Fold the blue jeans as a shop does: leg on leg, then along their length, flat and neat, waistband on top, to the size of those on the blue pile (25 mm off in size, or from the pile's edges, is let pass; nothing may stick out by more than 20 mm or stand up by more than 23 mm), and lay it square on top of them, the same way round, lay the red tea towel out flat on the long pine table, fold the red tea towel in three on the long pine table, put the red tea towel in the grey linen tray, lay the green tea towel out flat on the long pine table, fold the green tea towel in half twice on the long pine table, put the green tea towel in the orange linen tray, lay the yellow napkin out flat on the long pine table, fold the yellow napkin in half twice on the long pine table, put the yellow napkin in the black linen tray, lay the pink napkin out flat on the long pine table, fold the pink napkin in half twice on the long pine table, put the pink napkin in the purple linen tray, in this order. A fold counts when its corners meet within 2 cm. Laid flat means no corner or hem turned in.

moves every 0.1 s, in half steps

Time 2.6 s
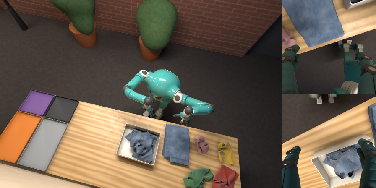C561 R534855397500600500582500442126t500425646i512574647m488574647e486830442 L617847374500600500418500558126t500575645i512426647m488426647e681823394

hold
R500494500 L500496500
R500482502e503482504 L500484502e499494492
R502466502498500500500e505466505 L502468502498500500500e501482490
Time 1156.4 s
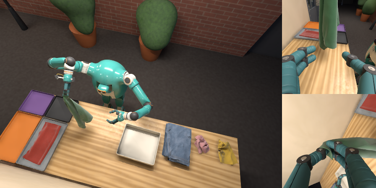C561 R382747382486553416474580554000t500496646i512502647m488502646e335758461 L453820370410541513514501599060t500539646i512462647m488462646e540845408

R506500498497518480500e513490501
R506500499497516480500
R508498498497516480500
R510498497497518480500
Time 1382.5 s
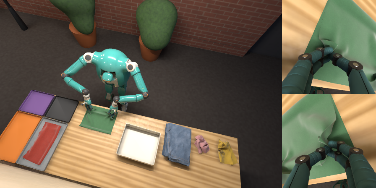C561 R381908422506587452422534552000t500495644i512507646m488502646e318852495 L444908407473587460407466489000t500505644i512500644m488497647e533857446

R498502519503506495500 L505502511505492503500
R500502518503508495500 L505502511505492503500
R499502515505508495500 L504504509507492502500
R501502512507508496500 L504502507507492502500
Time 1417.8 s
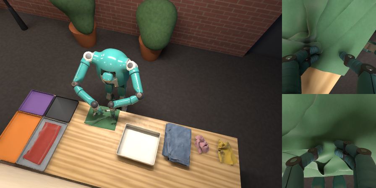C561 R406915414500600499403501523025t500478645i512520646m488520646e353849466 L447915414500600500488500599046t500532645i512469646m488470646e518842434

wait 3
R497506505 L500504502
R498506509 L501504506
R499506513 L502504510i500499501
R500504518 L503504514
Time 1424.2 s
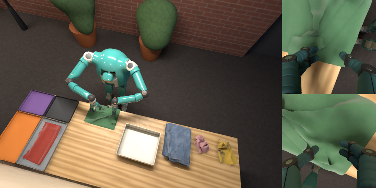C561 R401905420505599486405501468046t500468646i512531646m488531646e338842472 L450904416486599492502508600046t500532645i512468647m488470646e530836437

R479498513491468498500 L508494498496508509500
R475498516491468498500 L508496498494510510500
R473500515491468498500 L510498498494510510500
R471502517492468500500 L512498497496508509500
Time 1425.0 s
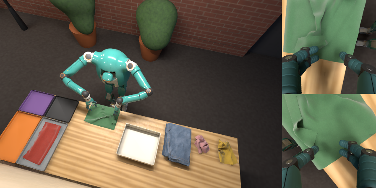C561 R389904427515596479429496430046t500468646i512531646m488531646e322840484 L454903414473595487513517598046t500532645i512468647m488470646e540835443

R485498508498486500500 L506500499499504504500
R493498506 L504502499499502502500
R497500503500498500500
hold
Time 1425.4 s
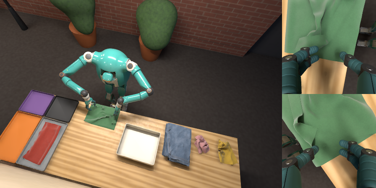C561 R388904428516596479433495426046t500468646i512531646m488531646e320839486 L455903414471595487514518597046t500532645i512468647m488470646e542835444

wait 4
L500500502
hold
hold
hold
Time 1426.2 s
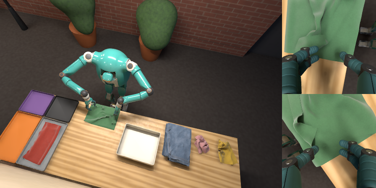C561 R388904428516596479432496426046t500468646i512531646m488531646e320839486 L455903414471595487514518597046t500532645i512468647m488470646e542835444

B494501500
B481504499
R503498503 B466506498
R504494509498500500500 B458508498
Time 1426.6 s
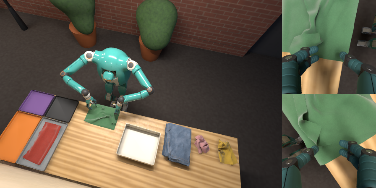C561 R391905434517596480432496427046t500468646i512531646m488531646e323839493 L457904420471595488514517597046t500532645i512468647m488469646e545835450

B461507499
B474505499
hold
hold
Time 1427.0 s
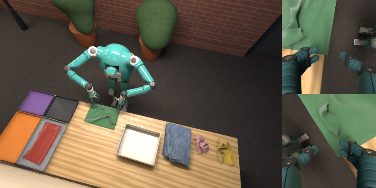C561 R396903447516596478432495427046t500468646i512531646m488531646e328839505 L462903433471595487515518597046t500532645i512468647m488469646e549835461

R498504492
hold
hold
hold
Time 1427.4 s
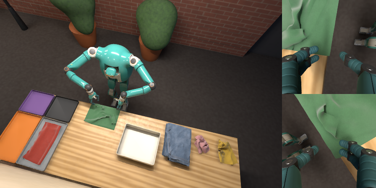C561 R395904446516596479432495427046t500468646i512531646m488531646e328839504 L462903432471595487515518597046t500532645i512468647m488469646e549835461

hold
R498502500498498500500 L500502498498500500500
R497502503494494501500 L500502500496502501500
R495502505491490504500 L500502502492502502500
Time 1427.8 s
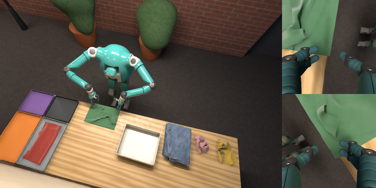C561 R395904446516596477434494426046t500468646i512531646m488531646e327839505 L462903432471595486515519597046t500532645i512468647m488469646e549835461

R493504506487488505500 L499504502489502505500
R491504506483484506500 L499506502487504505500
R489504507481480507500 L499508502487504505500
R487506507479480507500 L499508502485504506500
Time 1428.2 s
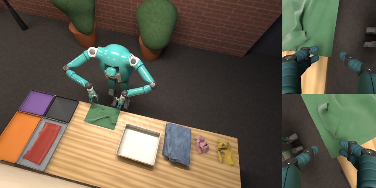C561 R393905447515593468443482420046t500468646i512531646m488531646e324839509 L461904432467592478517528594046t500532645i512468647m488469646e552837463

R487508507479480507500 L499508502485504506500
R489506507479480507500 L499508502485504506500
R491504506479480507500 L496508501483504506500
R489506507479480507500 L498508500483504506500
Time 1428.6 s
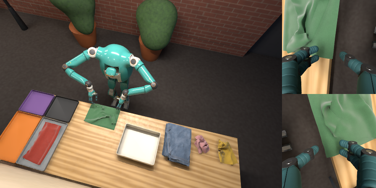C561 R391906448516588456457466416046t500468646i512531646m488531646e321840515 L461906432462587469518540590046t500532645i512468647m488469646e554840465

R489508507481480507500 L499506502485504506500
R487506505479480507500 L500506500485504506500
R487506505479480507500 L498506500485504506500
R489506505483484506500 L499506502487504505500
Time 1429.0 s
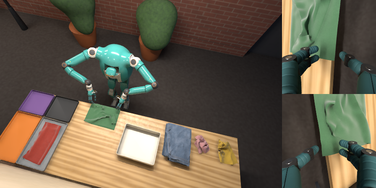C561 R388907449519582445472451417046t500468646i512531646m488531646e317840522 L460907432458581460519551584046t500532645i512468647m488469646e557843468

R491506504485486506500 L496504501489504505500
R493506504489490505500 L498504500491502504500
R495502503492492502500 L499504502495502503500
hold
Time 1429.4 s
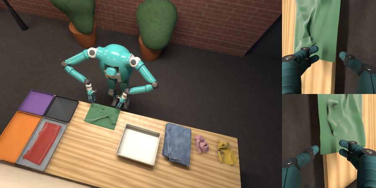C561 R387908450521577440481443420046t500468646i512531646m488531646e316841526 L460908432454577456519557580046t500532645i512468647m488469646e558845471

L500500500498500500500
R500502500
hold
Rt500496500i500504500m500504500 L500502500
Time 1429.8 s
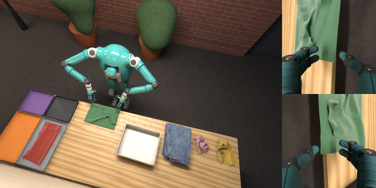C561 R387908450522577440481443420046t500468646i512531646m488531646e315841526 L460908432454577455519558580046t500532645i512468647m488469646e558846471

R500500498498500500500t500490500i500510500m500510500 L500508498498500500500
R500502498494500501500 L499516494494500501500
R499506496490500502500 L498524490490500502500
R499510496486500503500 L497530488488500503500
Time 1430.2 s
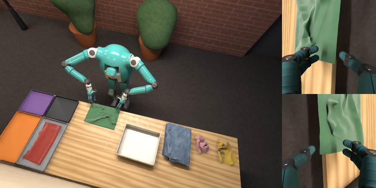C561 R386909449521575437482440422063t500459646i512540646m488540646e316843527 L459911431453575452518561577046t500532645i512468647m488469646e558849472

R499514494486500503500 L498530490488500503500
R498520492488500503500e506536515 L498528492488500503500e499542523
R495524487e508538515 L501524494e500542525
R494528485e511534510 L501522496e499534521
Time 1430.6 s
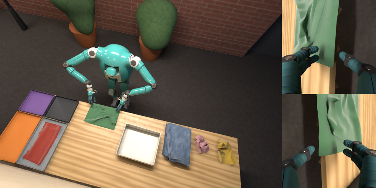C561 R386913447519570431483433427065t500458646i512540646m488541646e317850530 L459917429452570447517566573046t500532645i512468647m488469646e558857476

R494524485 L499516496e497522513
R495518489 L500510498e498516509
R499512494 Le499508504
L500502500
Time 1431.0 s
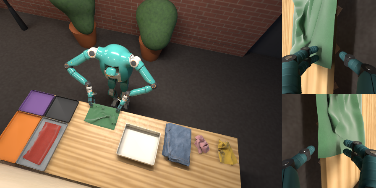C561 R385917445519570431483433427065t500458646i512540646m488541646e318853530 L459920429452570447517566573046t500532645i512468647m488469646e557861478

hold
hold
hold
hold
L500502500
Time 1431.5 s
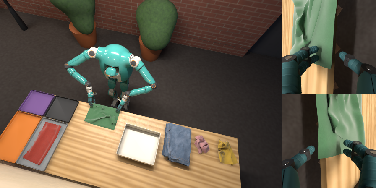C561 R385917445519570431483433427065t500458646i512540646m488541646e318853530 L459920428452570447517567573046t500532645i512468647m488469646e557861478

L500504500
L500504500
L500504500
hold
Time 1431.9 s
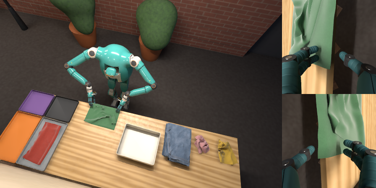C561 R385917445519570431483433427065t500458646i512540646m488541646e318853530 L459920428452570447517567573047t500532645i512468647m488469646e557861478

L500502502
hold
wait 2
L500502502
L501502506
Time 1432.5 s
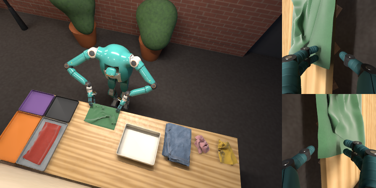C561 R385917445519570431483433427065t500458646i512540646m488541646e318853530 L459921429452570447517567573047t500532645i512468647m488468646e557862479

L502502508
L502502510
L502502510m500503500
L502502510
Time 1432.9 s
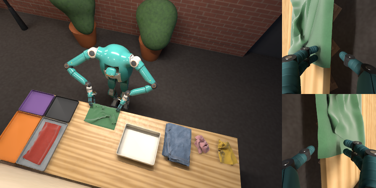C561 R385917445519570431483433427065t500458646i512540646m488541646e318853530 L459921431452570447517567572048t500532645i512468647m488466647e558863480

L502502508
Lm500505500
Lm500506500
hold
Lm500507499
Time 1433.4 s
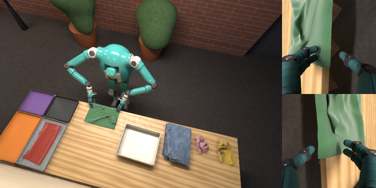C561 R385917445519570431483433427065t500458646i512540646m488541646e318853530 L460921432452570447517567572048t500532645i512468647m488467647e558864482

L500500500t500509500i500491500m500497500e499528523
R502502500 L502496500t500510500m500494500e499524523
R501502498 L501492496i500492500m500492500e499504504
R501504496e505512503 L501486485e498492492
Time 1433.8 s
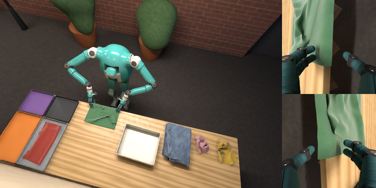C561 R385917444519570431483433428065t500458646i512540646m488541646e318853530 L460920431452570447517567573064t500541645i512460647m488461647e558867485

R501508496 L500492484e497494488
R501506494 L497494480e495494487
R500500490 L497494478e493494487
R499500488 L494494477e491494488
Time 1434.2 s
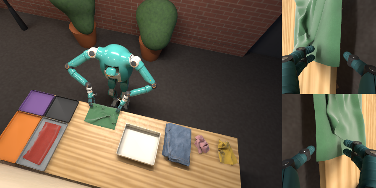C561 R385918443519570431483433427065t500458646i512540646m488541646e319855529 L460918427452570447517567573066t500542645i512460647m488459647e557866482

R498498490 L495496481e491494490
R498494492 L498494490e496496493
R499488496 L500490498e501494494
R500484500 L500482502e502492493
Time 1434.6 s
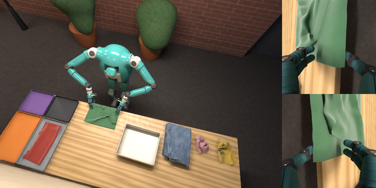C561 R385916442519570431483433427065t500458646i512540646m488541646e319854528 L459917425452570447517566573066t500542645i512460647m488459647e557865480

R498476499 L498474500e502488493
R500480498 L498482500e501492494
R500486498 L498488499e499494496
Le500498498
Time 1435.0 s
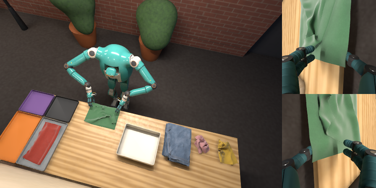C561 R385913441519570431483433427065t500458646i512540646m488541646e318852528 L459913425452570447517567573066t500542645i512460647m488459647e557863479

hold
hold
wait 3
R500500498
hold
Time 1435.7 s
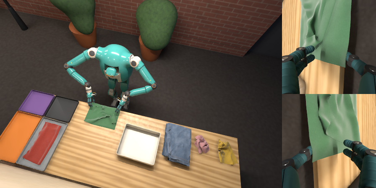C561 R385913441519570431483433427065t500458646i512540646m488541646e318852528 L458913425452570447517567573066t500542645i512460647m488459647e557862479

hold
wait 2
R501504506t500508500i500492500m500492500 L501502506t500491500i500508500m500508500
R502506510t500512500i500488500m500488500 L503504512t500488500i500512500m500512500
R503506512t500512500i500488500m500488500 L503506512t500488500i500512500m500512500
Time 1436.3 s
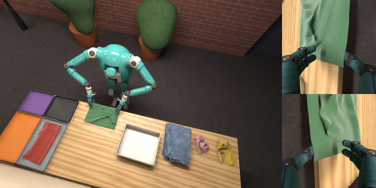C561 R385913442519570431483433427054t500464646i512535646m488535646e318852528 L459913426452570447517567573054t500536645i512465647m488465647e557863480

R503506512t500512500i500488500m500488500 L503508512t500488500i500512500m500513500
R501506512t500511500i500489500m500489500 L503508512t500495500i500504500m500505500
R502506510t500507498i500495499m500495499 L502506510t500493498i500506498m500507498
R501504506t500503500i500498500m500498500 Lt500497500i500503500m500504499
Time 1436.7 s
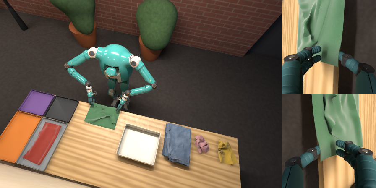C561 R385915444519570431483433428028t500477645i512522646m488523646e318853530 L459915428452570447517567573034t500525645i512475646m488475647e558864481

Rt500505499i500497500m500497500 L500502502t500496500i500504500m500505500
Rt500513496i500491498m500491498 Li500503501
Rt500502500i500499500m500499500 Lt500496499i500503499m500503499
Rt500507498i500494498m500494498 Lt500487496i500510497m500510497
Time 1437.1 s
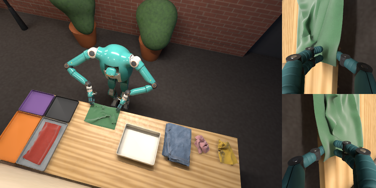C561 R386915445519570431483433427014t500486643i512517645m488518645e318853530 L459915428452570447517567573025t500521645i512479646m488480646e558864482

Rt500493502i500503501m500502501 Lt500497499i500503499m500503499
Rt500494502i500502501 Lt500493498i500506499m500507499
Lt500507503i500496502m500495502
hold
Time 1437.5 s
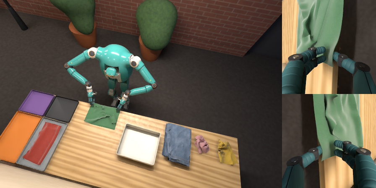C561 R385915445519570431483433427022t500480645i512519646m488519646e318853530 L459915428452570447517567573013t500515643i512484645m488486645e558864482

hold
hold
hold
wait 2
R500492500 L500494500
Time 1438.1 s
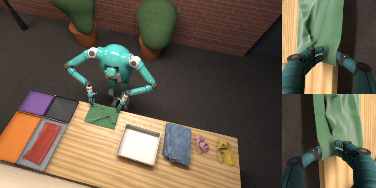C561 R386915445519570431483433427023t500479646i512520646m488519646e318853530 L459915428452570447517567573024t500521646i512480646m488480647e558864482

R500486498 L501488498
R499486496 L501488494
R501492494 L498492490
R499496488 L494494485
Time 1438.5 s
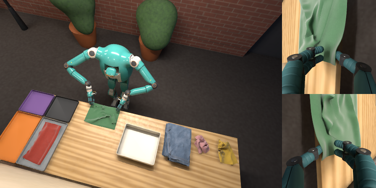C561 R385912444519570431483433427023t500479646i512520646m488519646e318852529 L459912427452570447517567573024t500521646i512480646m488480647e558863480

R498498484 L494496483
L495500489
hold
R500500500
hold
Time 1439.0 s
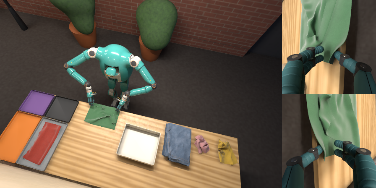C561 R385912442519570431483433427023t500479646i512520646m488519646e318852528 L458912425452570447517567573024t500521646i512480646m488480647e557862479

Rt500504500i500497500m500497500 Lt500495500i500504500m500504500
Rt500505500i500496500m500496500 L502500501i500505500m500505500
Rt500505500i500496500 L503500503t500494500i500505500m500505500
R500502502t500505500i500496500m500496500 L503502503t500494500i500505500m500505500
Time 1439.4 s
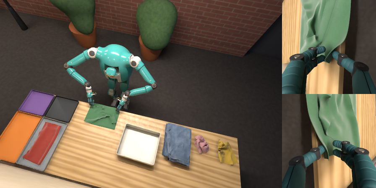C561 R385912442519570431483433427015t500484646i512516646m488516646e318852528 L459912425452570447517567573014t500516646i512485647m488485647e557862479

Rt500505500i500496500m500496500 L501502504t500494500i500505500m500505500
R501504504t500505500i500496500m500496500 L501502504t500494500i500505500m500505500
R499504504t500505500i500496500m500496500 L500504502t500494500i500505500m500505500
Rt500505500i500496500m500496500 L500504502t500494500i500505500m500505500
